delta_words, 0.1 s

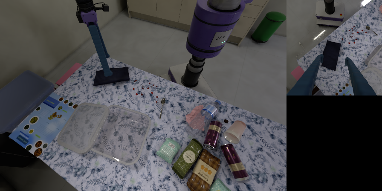R -252 570 591, -2 100 -2, 25 -1 -97, 134. Camera 720, -4 85 53, 100 5 0

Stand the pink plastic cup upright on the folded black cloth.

R right 27 up 17 near 43 ccw 2 tipright 1 close 8
